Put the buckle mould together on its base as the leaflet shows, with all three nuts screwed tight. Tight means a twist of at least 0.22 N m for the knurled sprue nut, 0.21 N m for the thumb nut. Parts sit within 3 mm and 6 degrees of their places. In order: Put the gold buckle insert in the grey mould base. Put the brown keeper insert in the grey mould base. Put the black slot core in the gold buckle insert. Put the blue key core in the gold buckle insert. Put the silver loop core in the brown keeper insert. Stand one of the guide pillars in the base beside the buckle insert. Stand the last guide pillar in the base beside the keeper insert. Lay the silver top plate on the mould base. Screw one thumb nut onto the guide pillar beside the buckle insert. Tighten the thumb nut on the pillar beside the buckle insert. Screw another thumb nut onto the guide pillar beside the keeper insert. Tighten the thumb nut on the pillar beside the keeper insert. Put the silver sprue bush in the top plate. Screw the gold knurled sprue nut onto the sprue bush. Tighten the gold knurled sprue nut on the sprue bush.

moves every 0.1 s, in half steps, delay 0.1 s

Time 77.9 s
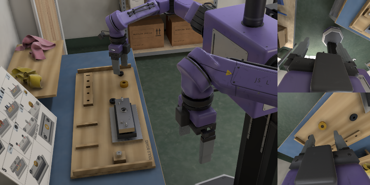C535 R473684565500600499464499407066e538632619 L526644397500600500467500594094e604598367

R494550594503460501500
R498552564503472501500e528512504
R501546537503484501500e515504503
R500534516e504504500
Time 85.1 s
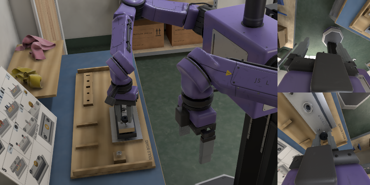C535 R479684475500600500597500477027e490610557 L526644397500600500467500594094e604598367

R498500501
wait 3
R502500499
R503504498
R503508498
R502512499
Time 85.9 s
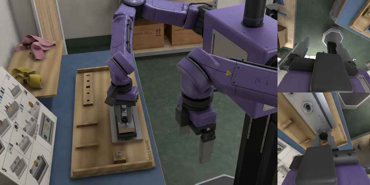C535 R480684475500600500597500477027e490610556 L526644397500600500467500594094e604598367

R500508500
hold
hold
R500506500
R500510500
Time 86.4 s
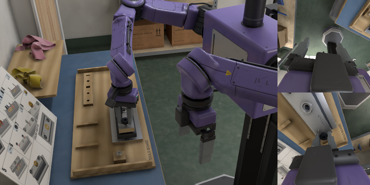C535 R480686475500600500597500477027e489611556 L526644397500600500467500594094e604598367

R501512502
R499510503
hold
hold
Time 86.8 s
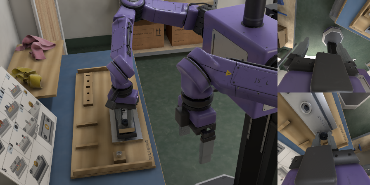C535 R480687475500600500597500477027e489612556 L526644397500600500467500594094e604598367

hold
hold
R500504500500546500500e501494497
R500504500500592500500
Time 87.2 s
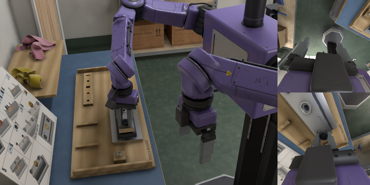C535 R480687475500600500597500475027e489612556 L526644397500600500467500594094e604598367

R500504500500622500500
R502504499500628500500e509464488
R502504499500630500500
R502506499500630500500
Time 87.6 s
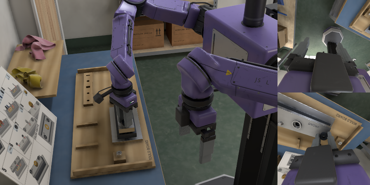C535 R479687475500600500555500416027e490606554 L526644397500600500467500594094e604598367

R502506499500630500500e512462481
R502506499500630500500
R503506498499630498500
R503506498499630498500e518460476
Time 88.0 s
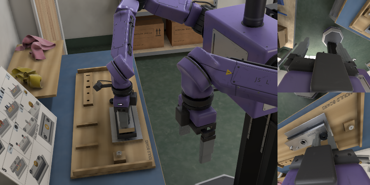C535 R480687475500600500476500403027e493599551 L526643397500600500467500594094e604598367

R502506496500630500500
R502506496500630500500
R502506496500630500500e525460467
R502506496500630500500
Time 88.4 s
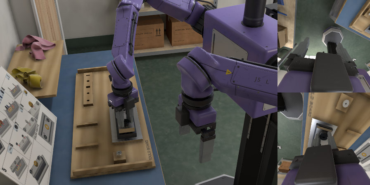C535 R480687476500600500413500451027e497591546 L526643397500600500467500594094e604598367

R500506496500630500500
R500506496500630500500
R500506496500630500500e533466458
R498506497500630500500
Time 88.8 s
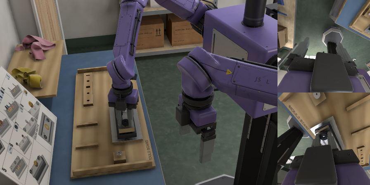C535 R480687476500600500405500530027e503583539 L526643397500600500467500594094e604598367

R498506497498630501500
R498506497498630501500
R496506498500630500500
R496506498500630500500e539484452
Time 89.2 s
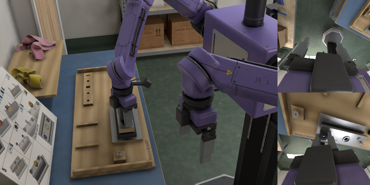C535 R480687475500600500457500590027e510578531 L526643397500600500467500594094e604598367

R496506498500630500500
R496506498501630502500 L497500499
R496506498501630502500
R496506498501632502500e534496459
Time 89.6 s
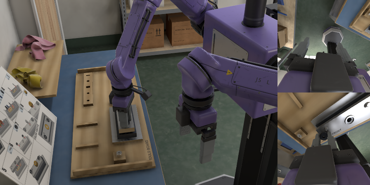C535 R480687475501600500536500593027e517575523 L526643397500600500467500594094e604598367

R496506498501630502500e520500475
R497506499501630502500e509502488
R497506499500630500500e513502483
R498506501500630500500e516502479
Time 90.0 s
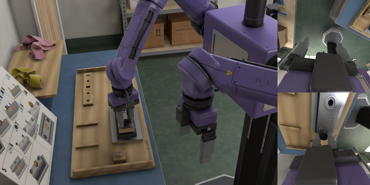C535 R480687475500600500593500537027e522574518 L526643397500600500467500594094e604598367

R498506501500630500500e513502483
R498506501500622500500e506502490
R500506500500584500500
hold
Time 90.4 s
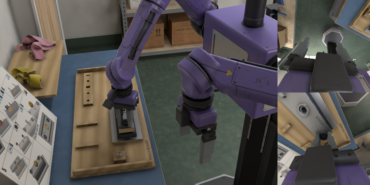C535 R480688475500600500592500460027e524574515 L526643397500600500467500594094e604598367

R500506500
hold
hold
R500506500500500500515
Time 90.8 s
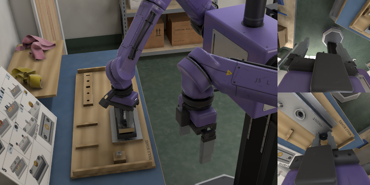C535 R480688475500600500588500452027e525574514 L526643397500600500467500594094e604598367

R500506500500500500511
hold
hold
R501500502500478500500
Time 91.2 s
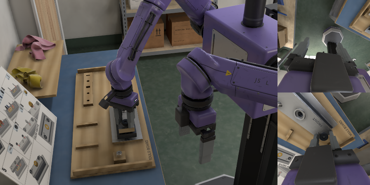C535 R479688475500600500588500452038e525574514 L526644397500600500467500594094e604598367

R500500500500434500500e476500526
R500500500500398500500
R500498500500380500500
R500498500500376500500e458506548
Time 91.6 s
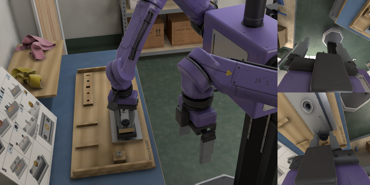C535 R480688475500600500600500494038e521574518 L526643397500600500467500594094e604598367

R500498500500376500500
R500500500500376500500
R498500501500376500500e457520549
R500500500500376500500
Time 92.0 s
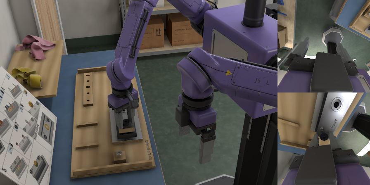C535 R479688475500600500574500567038e514576526 L526643397500600500467500594094e604598367

R500500500500376500500
R501500502500376500500e460530547
R500500500500376500500
R500500500500376500500
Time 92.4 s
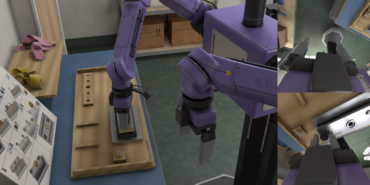C535 R479688475500600500504500600038e506580535 L526643397500600500467500594094e604598367

R500498500500376500500e464538542
R501498502500376500500
R501500502500376500500
R500500500500376500500e471544533
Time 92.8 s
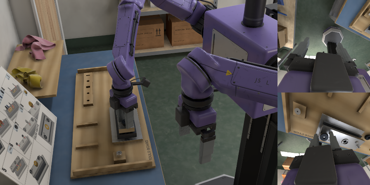C535 R479688475500600500431500573038e500587543 L526643397500600500467500594094e604598367

R500500500500376500500
R498498501500376500500e476546530
R499500503500376500500
R501500502500376500500e482544524
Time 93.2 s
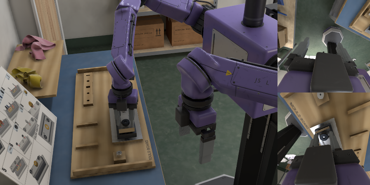C535 R480688475500600500400500501038e495595549 L526644397500600500467500594094e604598367

R500500500500374500500
R500500500500374500500e485542518
R500498500500376500500
R502498499500376500500e487542514
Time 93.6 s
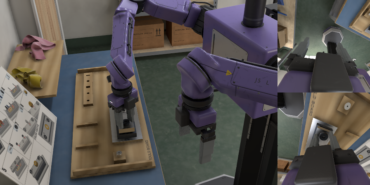C535 R480687475500600500429500429038e492602553 L526643397500600500467500594094e604598367

R500500500498376501500
R500500500498376501500
R499500503500376500500e493536516
R501500502500376500500
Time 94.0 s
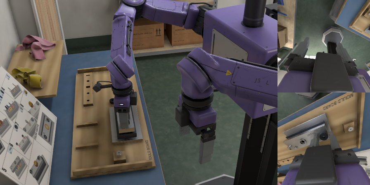C535 R480687475500600500501500400038e490609556 L526643397500600500467500594094e604598367

R501502502500374500500e494542513
R500502500500374500500
R500502500500376500500
R499500498500400500500e497532502
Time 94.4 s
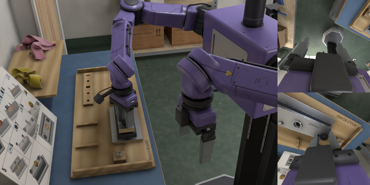C535 R480687476500600500573500431038e489616557 L526644397500600500467500594094e604598367

R500500500500442500500
hold
hold
R500500500
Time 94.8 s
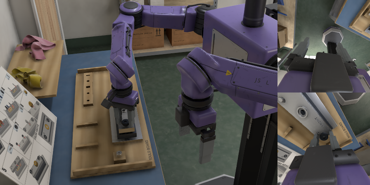C535 R480688476500600500592500461038e488620558 L526643397500600500467500594094e604598367

hold
R500500500500500500462
hold
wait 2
R500500500500524500500
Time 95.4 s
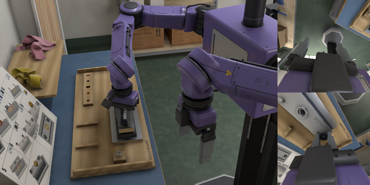C535 R480688476500600500592500461027e488620558 L526643397500600500467500594094e604598367

R500500500500568500500
R500500500500606500500e503468494
R500500500500626500500
R500500500500630500500e505466493
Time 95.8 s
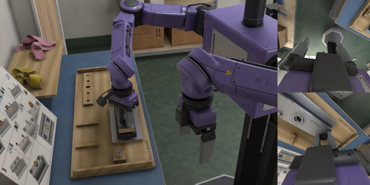C535 R480688476500600500573500431027e488617557 L526643397500600500467500594094e604598367

R500500500500630500500
R500500500500628500500e507464492
R500500500501628502500
R500500500501630502500e509462488
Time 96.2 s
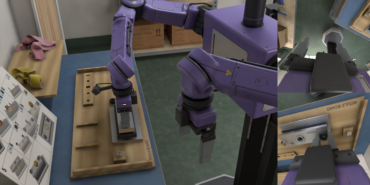C535 R480688475500600500499500400027e490610556 L526643397500600500467500594094e604598367

R500500500500630500500
R500500500500630500500
R500500500500630500500e514460480
R500500500500630500500
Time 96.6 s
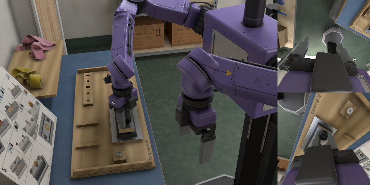C535 R480688475500600500426500433027e492603553 L526643397500600500467500594094e604598367

R500500500500628500500e516460479
R500500500500628500500
R500500500500630500500e522458474
R500500500500630500500
